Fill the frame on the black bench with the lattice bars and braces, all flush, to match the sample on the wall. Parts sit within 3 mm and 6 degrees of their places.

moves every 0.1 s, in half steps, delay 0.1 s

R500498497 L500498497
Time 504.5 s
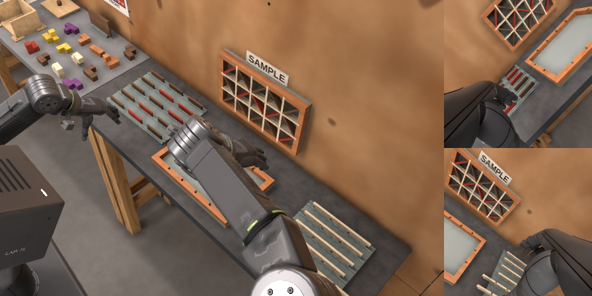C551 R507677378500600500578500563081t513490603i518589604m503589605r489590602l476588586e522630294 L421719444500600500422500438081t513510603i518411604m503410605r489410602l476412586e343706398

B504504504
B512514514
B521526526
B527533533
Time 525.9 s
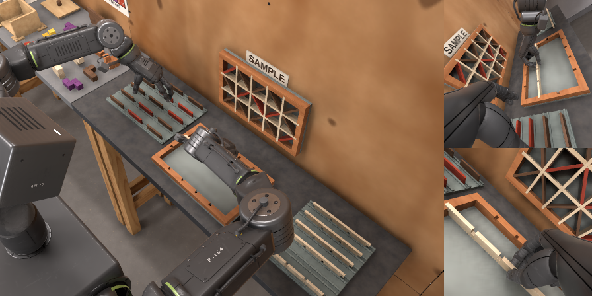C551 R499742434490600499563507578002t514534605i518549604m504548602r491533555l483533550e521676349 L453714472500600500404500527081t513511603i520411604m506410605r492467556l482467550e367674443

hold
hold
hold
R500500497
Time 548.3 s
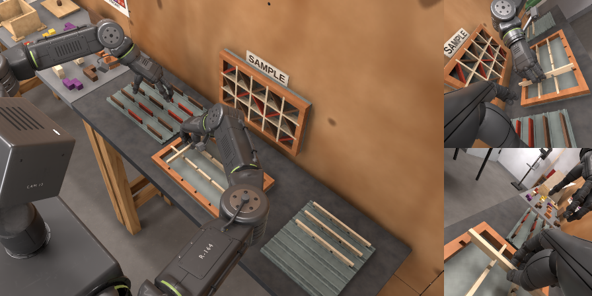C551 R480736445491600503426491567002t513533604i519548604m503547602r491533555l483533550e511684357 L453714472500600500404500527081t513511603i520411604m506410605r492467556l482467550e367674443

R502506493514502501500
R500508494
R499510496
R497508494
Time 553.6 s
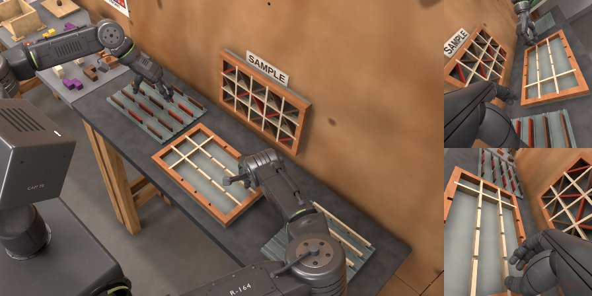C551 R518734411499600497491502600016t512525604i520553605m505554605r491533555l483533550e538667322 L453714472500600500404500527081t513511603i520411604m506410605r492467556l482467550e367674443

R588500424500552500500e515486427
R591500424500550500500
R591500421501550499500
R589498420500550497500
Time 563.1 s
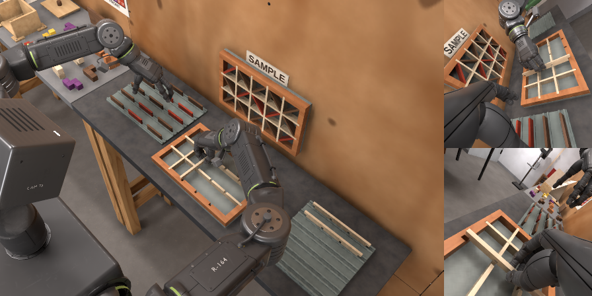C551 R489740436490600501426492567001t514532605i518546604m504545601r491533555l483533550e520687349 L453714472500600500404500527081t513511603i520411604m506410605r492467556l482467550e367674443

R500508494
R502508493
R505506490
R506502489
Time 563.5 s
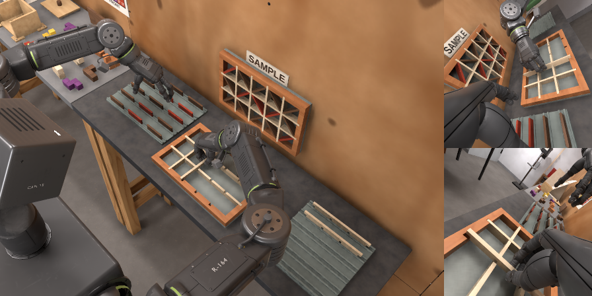C551 R489741435490600501426492567001t513532605i518546604m504545601r491533555l483533550e520688348 L453714472500600500404500527081t513511603i520411604m506410605r492467556l482467550e367674443

R508502488
R509502489
R508502491497500497500
R505502493493500493500
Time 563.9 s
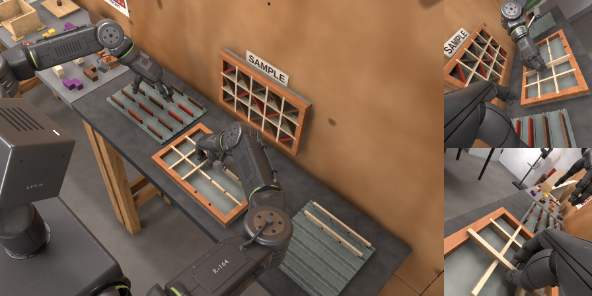C551 R490742434491600501426492567002t513533604i518548604m504547602r491533555l483533550e521688347 L452714472500600500404500526081t513511603i520411604m506410605r492467556l482467550e367674443

R501504499488500487500t500509497m500495498e480478526
R497506503483500483500t500508497
R496510504481500482500m500494497
R493512504483500483500i499491497
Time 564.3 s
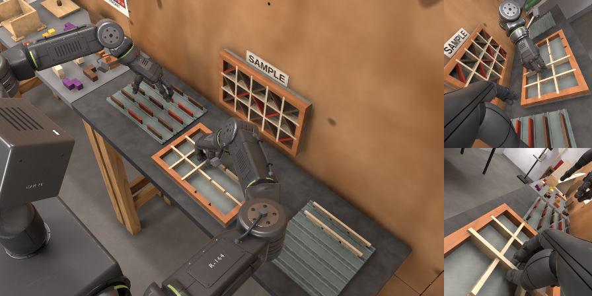C551 R490743435497600494426502567002t513534604i518548605m504547602r491533555l483533550e519685350 L453714472500600500404500527081t513511603i520411604m506410605r492467556l482467550e367674444

R494508503489500488500
hold
hold
hold
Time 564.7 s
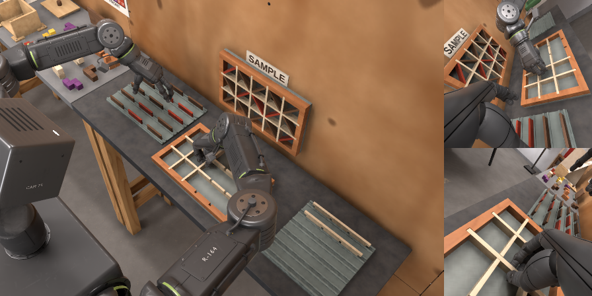C551 R490744435503599488426510567001t513532605i517546604m503545601r491533555l483533550e515683354 L453714472500600500404500527081t513511603i520411604m506410605r492467556l482467550e367674444

Rt500508497i500495498m500497498
R500500497t500503499i500498499m500499499
R500498497t500499500i500501500m500501500
R502492496t500499500i500502500m500502500
R502474496500502500500t500499500i500502500m500502500
R508458491500504500500t500498500i500502500m500503501
R527450476501516499500t500497500i499503500m500503501
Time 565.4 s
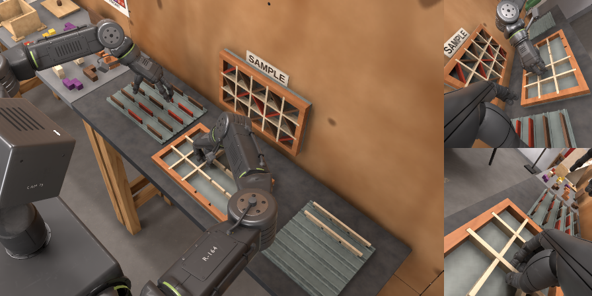C551 R490743435503599488426510567005t513530605i517548604m503547601r491533555l483533550e515683354 L453714472500600500404500527081t513511603i520411604m506410605r492467556l482467550e367674443

R552454459501530499500t500495500i500503501m500503502e557458446
R572466446504542499500i501503501m501503502e569454430
R584478438504548499500i502503501m501503503
R587488435504550499500i502502500m501502502
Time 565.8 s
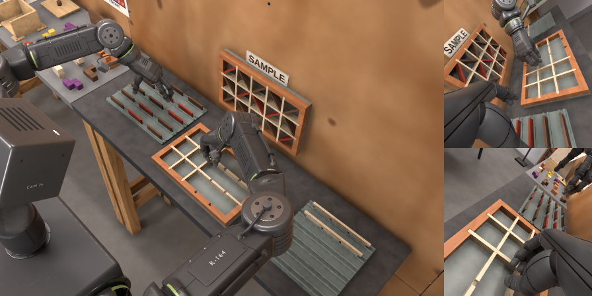C551 R498735430503599489439510578014t513525605i518552605m504551603r491533555l483533550e526674343 L453714472500600500404500527081t513511603i520411604m506410605r492467556l482467550e367674443

R586494434503550500500m501502501
R586498434501550499500i501501500
R586500434501550499500e537468427
R586500434503550497500
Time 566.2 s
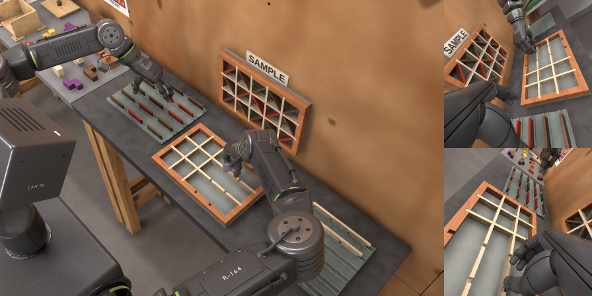C551 R512735420501600491463509593017t513524605i520553605m505554605r491533555l483533550e534669330 L453714472500600500404500527081t513511603i520411604m506410605r492467556l482467550e367674443

R586496437503550497500
R586496437503550497500
R586496437503550497500
R584498435503550497500e515478436
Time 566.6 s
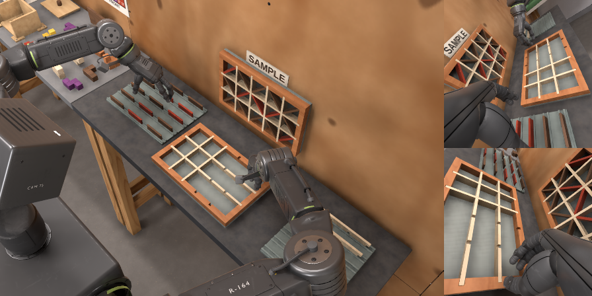C551 R525734411500600492487507599017t513524605i520554605m505554605r491533555l483533550e538665321 L453714472500600500404500527081t513511603i520411604m506410605r492467556l482467550e367674443

R586498434503550497500e512480438
R584500435503550497500e510488442
R584502438503550497500e509494447
R584502438503550497500e507498448
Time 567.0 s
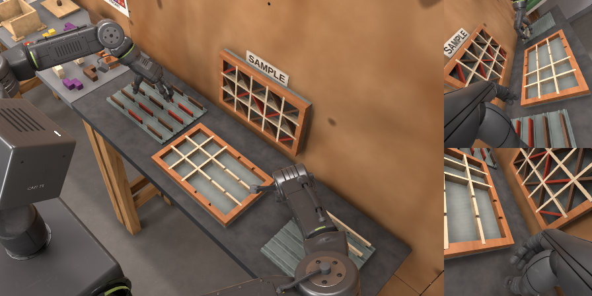C551 R541734400499600495519505598017t513524605i520554605m505554605r491533555l483533550e541662308 L453714472500600500404500527081t513511603i520411604m506410605r492467556l482467550e367674443

R586500437503552497500e505500452
R587500438503552497500e504502453
R588500437503550497500e504508456
R584504438504548496500e502506460
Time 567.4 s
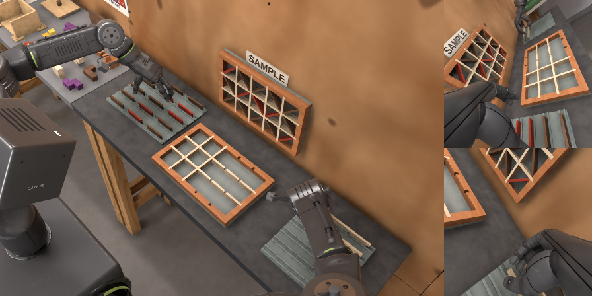C551 R555735390499600497547503588017t513524605i520554605m505554605r491533555l483533550e542662300 L453714472500600500404500527081t513511603i520411604m506410605r492467556l482467550e367674443

R580508439503546497500
R564518448503538497500
R547524463501530499500
R525522477
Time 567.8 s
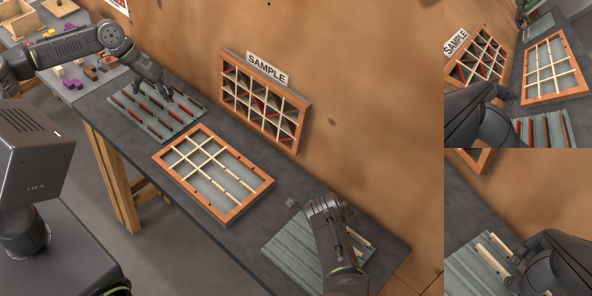C551 R567736381499600499567501575017t513524605i520554605m505554605r491533555l483533550e542664294 L453714472500600500404500527081t513511603i520411604m506410605r492467556l482467550e367674443

R512514489
R503504495
hold
hold
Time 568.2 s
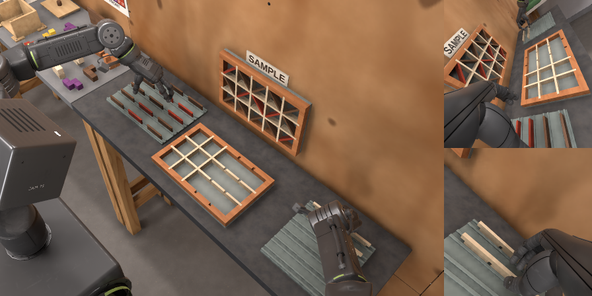C551 R570739380500600499570501571017t513524605i520554605m505554605r491533555l483533550e542665294 L453714472500600500404500527081t513511603i520411604m506410605r492467556l482467550e367674443

R499508501501500499500
R497518505
R495526507
R496528504
hold
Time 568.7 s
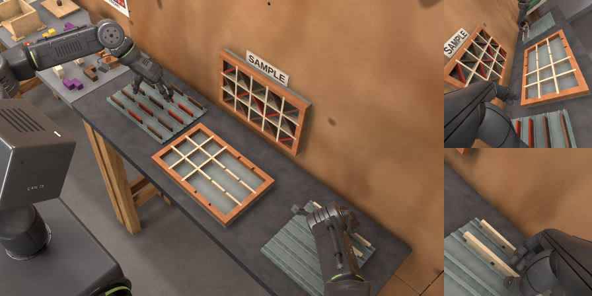C551 R570742381500600500570500571017t513524605i520554605m505554605r491533555l483533550e542666295 L453714472500600500404500527081t513511603i520411604m506410605r492467556l482467550e367674443

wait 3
R499500499
hold
R499500499
R497500500
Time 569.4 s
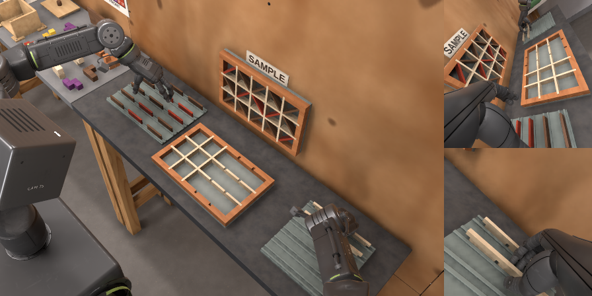C551 R569744381500600500570500571017t513524605i520554605m505554605r491533555l483533550e542668296 L453714472500600500404500527081t513511603i520411604m506410605r492467556l482467550e367674443

hold
hold
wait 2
Rt500508500i498495499m499494498
Rt500508500
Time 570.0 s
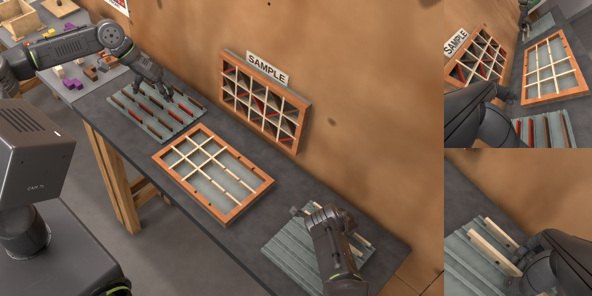C551 R569744381500600500570500571017t513524605i520554605m505554605r491533555l483533550e542668296 L453714472500600500404500527081t513511603i520411604m506410605r492467556l482467550e367674443

Rt500509499i499495499m499495498
Rt501510498i500495499m499495498
Rt502511496i500495498m499495497
Rt502512496i499494498m500495497
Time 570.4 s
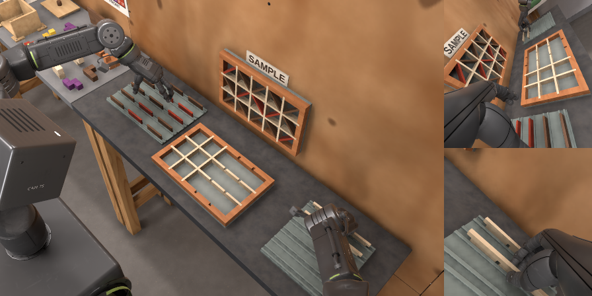C551 R569744381500600500570500571003t513532605i518548604m504548603r491533555l483533550e542668296 L453714472500600500404500527081t513511603i520411604m506410605r492467556l482467550e367674443

Rt501513495m500495497
hold
Rt501514494m501495497
hold
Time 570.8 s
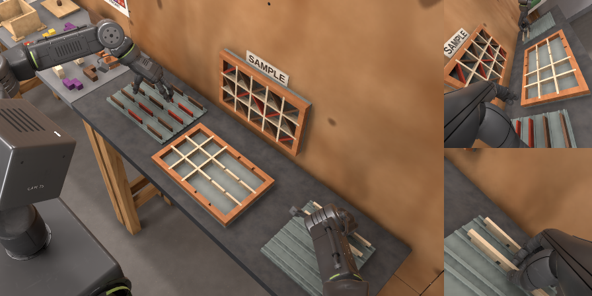C551 R569744381500600500570500571002t513533604i518548604m503548602r491533555l483533550e542668296 L453714472500600500404500527081t513511603i520411604m506410605r492467556l482467550e367674443

Rm501495498
hold
hold
R500482497
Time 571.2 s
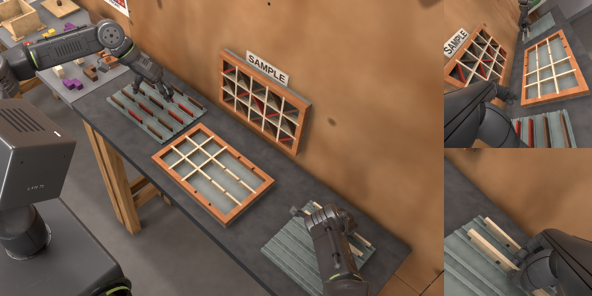C551 R569744381500600500570500571002t513534604i518548604m504548603r491533555l483533550e542668296 L453714472500600500404500527081t513511603i520411604m506410605r492467556l482467550e367674443

R499464499
R485438508501492499500
R469426517501482499500e496464496
R449432530503468500500e496464504
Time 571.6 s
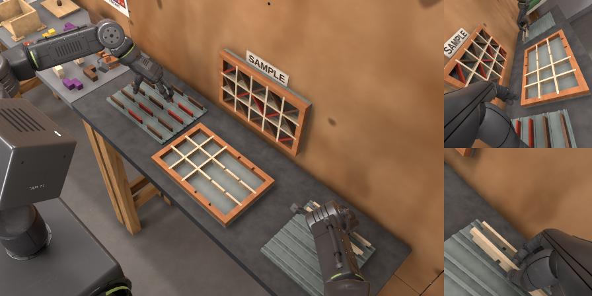C551 R569740381500600500570500571001t513534604i518548604m504548602r491533555l483533550e542666295 L453714472500600500404500527081t513511603i520411604m506410605r492467556l482467550e367674443

R437452538501460501500
R430472544503454503500
R428486546503452503500
R427492544504452502500
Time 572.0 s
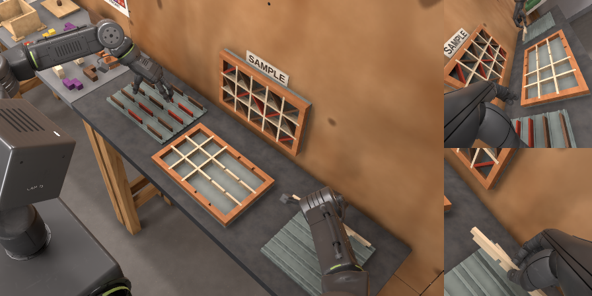C551 R560731387500600501555499584001t513534604i518549604m504548602r491533555l483533550e542661296 L453714472500600500404500527081t513511603i520411604m506410605r492467556l482467550e367674443

R427498541504452502500
R425500543504452502500e498498537
R427500544504452504500e498502540
R427500547504452504500
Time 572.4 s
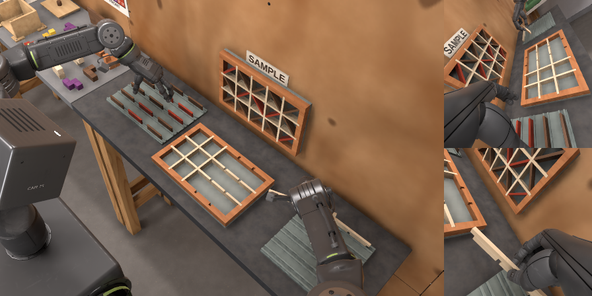C551 R547730395498600503527498596001t513534604i518549604m504548602r491533555l483533550e541661302 L453714472500600500404500527081t513511603i520411604m506410605r492467556l482467550e367674443

R427498547504452504500
R425500545504450502500
R425500545504450502500
R427498544504450502500
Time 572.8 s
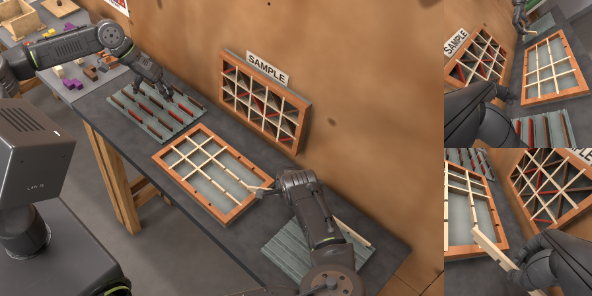C551 R536730402496600503503497600001t513534604i518549604m504548602r491533555l483533550e541663307 L453714472500600500404500527081t513511603i520411604m506410605r492467556l482467550e367674443

R427498544505452503500
R428498543505452503500
R430500541505452503500e489538553
R431500543504452502500e484536560
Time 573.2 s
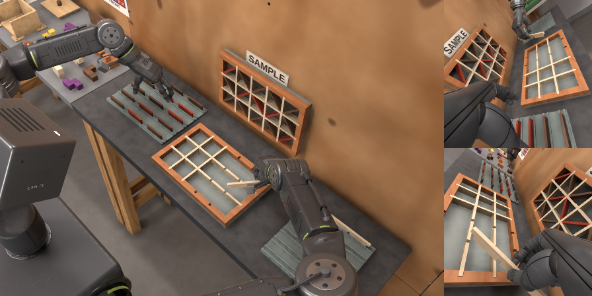C551 R524730410494600504476495597001t513534604i518549604m504548602r491533555l483533550e540668314 L453714472500600500404500527081t513511603i520411604m506410605r492467556l482467550e367674443

R431500543504452502500e479532564
R428500543504452502500
R428500543504452502500
R428508543503454503500
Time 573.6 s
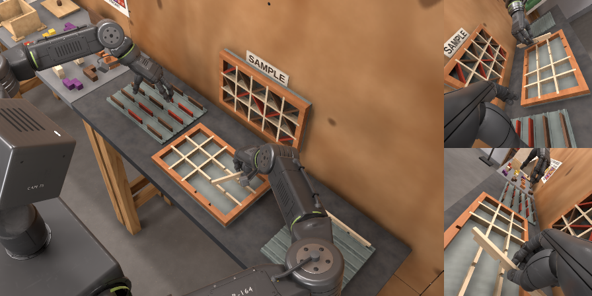C551 R513730417492600504451492587001t513534604i518549604m504548602r491533555l483533550e537673324 L453714472500600500404500527081t513511603i520411604m506410605r492467556l482467550e367674443

R434516540504456502500
R446526532504464502500
R459532523504474502500
R475526511
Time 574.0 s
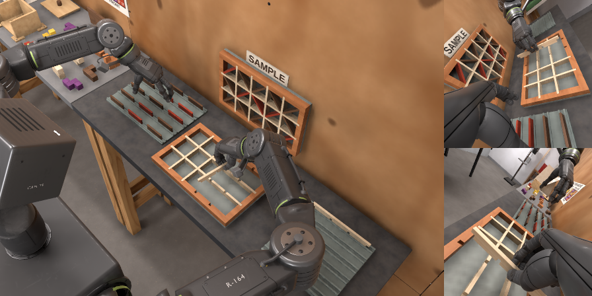C551 R501733425490599503429490570001t513534604i518549604m504548602r491533555l483533550e530681336 L453714472500600500404500527081t513511603i520411604m506410605r492467556l482467550e367674443

hold
R496504498500498500500
hold
hold
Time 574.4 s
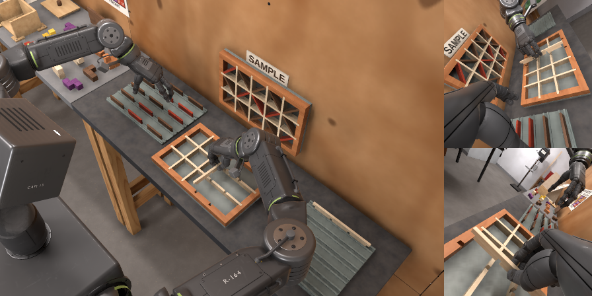C551 R499736426489599503426490567001t513534604i518549604m504548602r491533555l483533550e529683338 L453714472500600500404500527081t513511603i520411604m506410605r492467556l482467550e367674443

R500498497
R500500494506500500500
R502504493514498504500
R499508490522496507500
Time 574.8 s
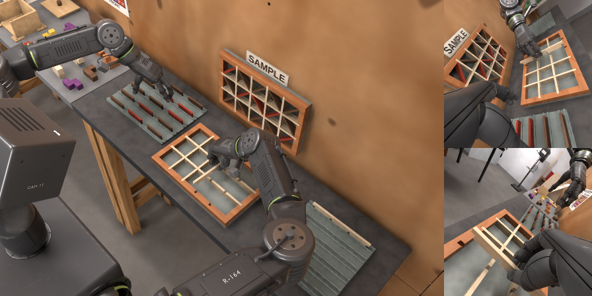C551 R499736426489599503426489567001t513534604i518549604m504548602r491533555l483533550e529683338 L453714472500600500404500527081t513511603i520411604m506410605r492467556l482467550e367674443

R499512490526494509500
R499512490522494507500
R499512493515496505500
R497510494e500510494
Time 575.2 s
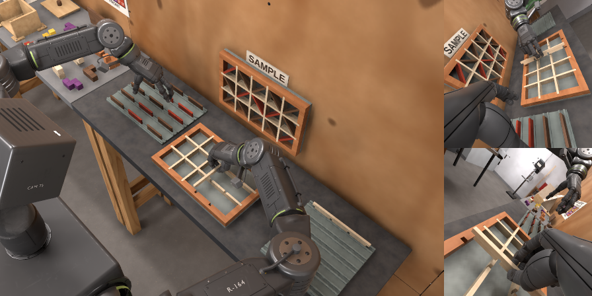C551 R499738425485598515425479563001t513534604i518549604m504548602r491533555l483533550e531689333 L453714472500600500404500527081t513511603i520411604m506410605r492467556l482467550e367674443

R496508493
R495504491
R495502491499500501500
R496502493497500503500
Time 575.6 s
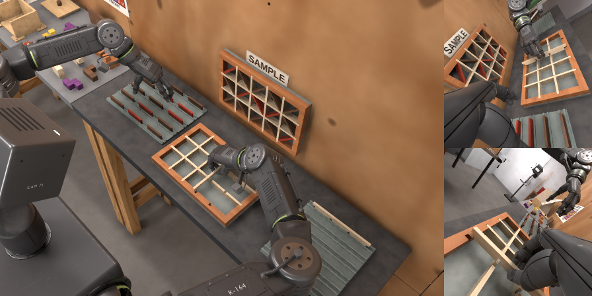C551 R498739425484597518425476561001t513534604i518549604m504548602r491533555l483533550e532690332 L453714472500600500404500527081t513511603i520411604m506410605r492467556l482467550e367674443

R497504494496498504500
R499504496496498504500
R500504497496498504500
R501502499496500504500
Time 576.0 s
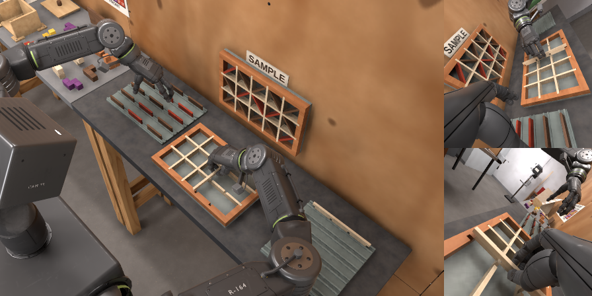C551 R498740425482597516425476562001t513534604i517549604m504548602r491533555l483533550e531690332 L453714472500600500404500527081t513511603i520411604m506410605r492467556l482467550e367674443

R503502500
R500502500
R499506499
R499508496
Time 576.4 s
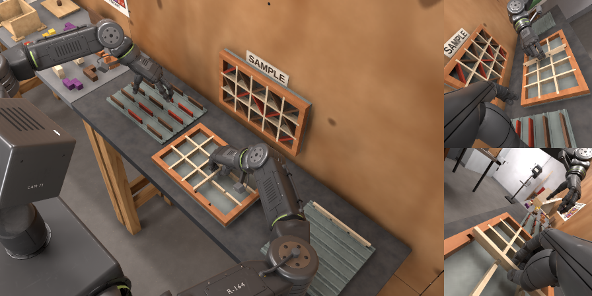C551 R498741425480597514426475562001t513534604i517549604m504548602r491533555l483533550e530691333 L453714472500600500404500527081t513511603i520411604m506410605r492467556l482467550e367674443

R500508494
R503508492
R505506490
R506504489
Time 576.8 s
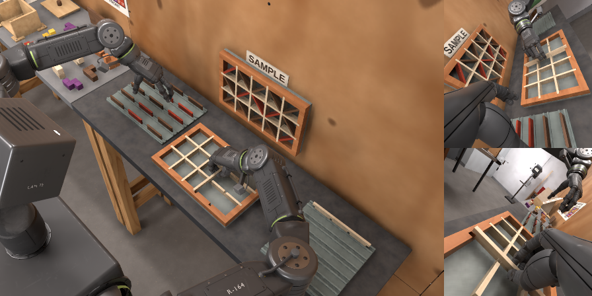C551 R499742425480597515426475562001t513535604i517549604m504548602r491533555l483533550e531692333 L453714472500600500404500527081t513511603i520411604m506410605r492467556l482467550e367674443

R508502488
R506502489499500499500
R503502492496500496500
R500502494492500491500
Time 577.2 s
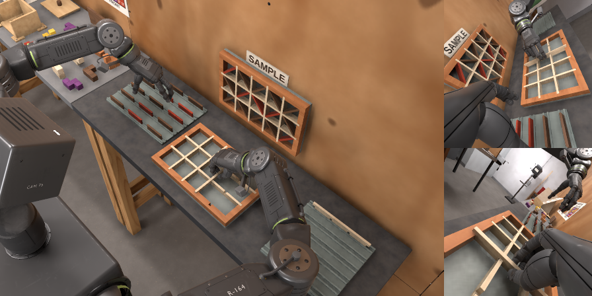C551 R499742424480597515425475562001t513536603i518550605m504549603r491533555l483533550e531692332 L453714472500600500404500527081t513511603i520411604m506410605r492467556l482467550e367674443

R497502497487500485500
R494506500481500482500
R493510501481500482500
R493510501485500486500
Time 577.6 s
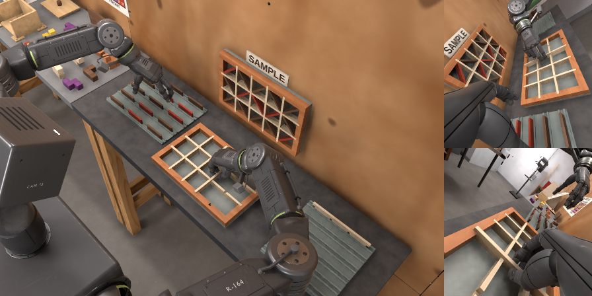C551 R499743424486599509424484563001t513536603i517550605m504549603r491533555l483533550e530689334 L453714472500600500404500527081t513511603i520411604m506410605r492467556l482467550e367674443

hold
R496502498496500496500
hold
hold
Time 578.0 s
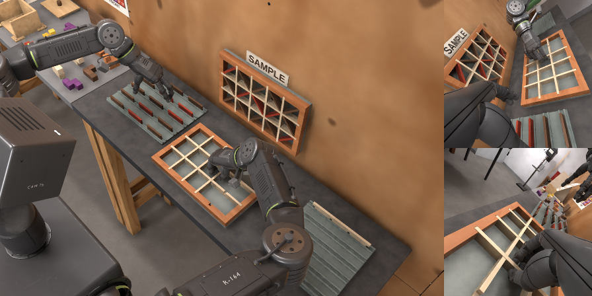C551 R499744424492600502423493564001t513535603i517549605m504548603r491533555l483533550e529687338 L453714472500600500404500527081t513511603i520411604m506410605r492467556l482467550e367674443

hold
Rt501506498i500496499m500497499
R497498497t500501500i500501500m500500501
R497496497t500499500m500501500
R500490497t500499500i500502500m500502500
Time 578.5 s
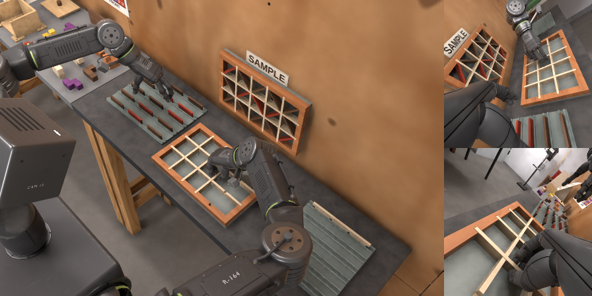C551 R499744424493600502423493564004t512533604i518550605m503549604r491533555l483533550e529687338 L453714472500600500404500527081t513511603i520411604m506410605r492467556l482467550e367674443

R500476497t500499499i500502500m500503499
R504460496500502500500t500499499i500503500e506474497
R522452486500514500500i500501500m500501500e518464481
R544454477499528499500t500496500m500499501
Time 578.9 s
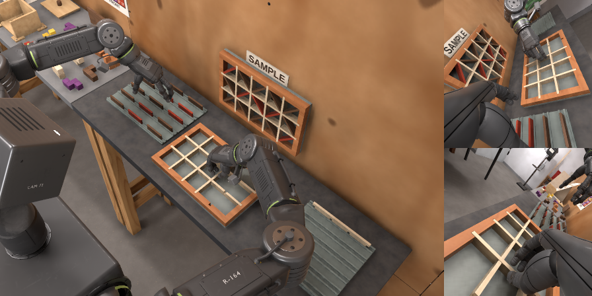C551 R499741424493600502424493564008t512532603i518553605m503552603r491533555l483533550e529685338 L453714472500600500404500527081t513511603i520411604m506410605r492467556l482467550e367674443

R564466467499540499500t500494501i501500500m501500501
R573478462497544500500i502501500m501501501
R577486460497546500500t500496501m501502501
R577494458497548500500e526470442 Le503500503
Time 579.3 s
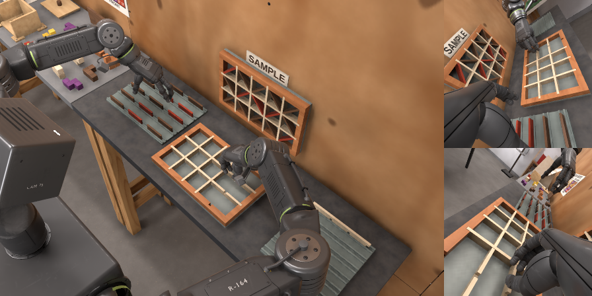C551 R509735419494600502439495579013t512527604i519553605m504552604r491533555l483533550e534679330 L453714472500600500404500527081t513511603i520411604m506410605r492467556l482467550e367674443

R577496458499548499500m501502501e524468443
R576500456499548499500e519464446
R577498458499548499500e515468451
R579496459499548499500
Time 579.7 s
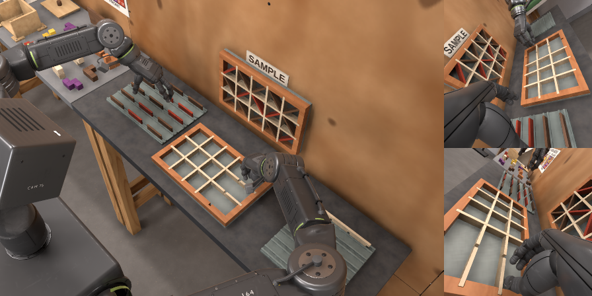C551 R523735412495600503466496594016t512525604i519554605m505554605r491533555l483533550e539672318 L453714472500600500404500527081t513511603i520411604m506410605r492467556l482467550e367674443

R579494462497548500500
R577496460496548498500
R577498460496548498500
R576498462497548497500
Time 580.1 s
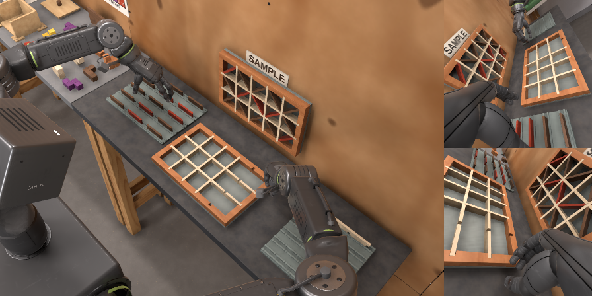C551 R535735407496600502489497599016t512525604i519554605m505554605r491533555l483533550e540669313 L453714472500600500404500527081t513511603i520411604m506410605r492467556l482467550e367674443

R574500460497548497500e501474475
R574498460499548499500e501476480
R576498462499548499500e500476482
R576498462499548499500
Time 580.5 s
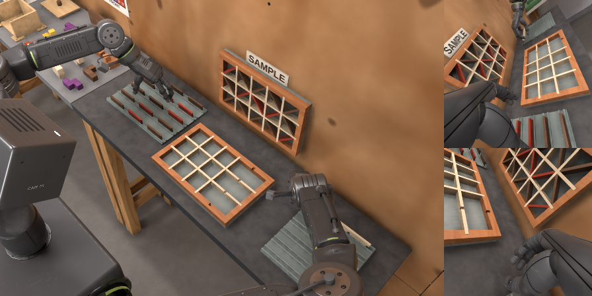C551 R549734400497600502519499598016t512525604i519554605m505554605r491533555l483533550e541663307 L453714472500600500404500527081t513511603i520411604m506410605r492467556l482467550e367674443

R577500460497548497500
R579500459497548497500e504512480
R579500459497548497500e504514483
R577502460497548497500e504518486
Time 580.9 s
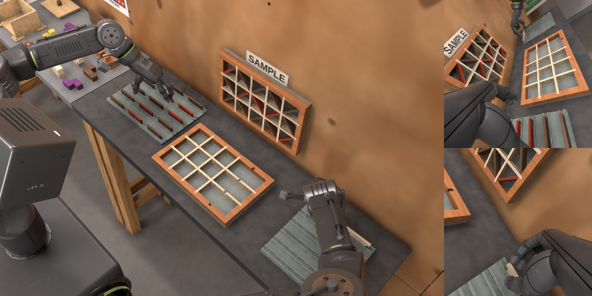C551 R560735395499600501541500591016t512525604i519554605m505554605r491533555l483533550e541662304 L453714472500600500404500527081t513511603i520411604m506410605r492467556l482467550e367674443

R576504462497546497500e502510493
R569510463497544497500e501508501
R556518469499536499500
R540524475499528499500
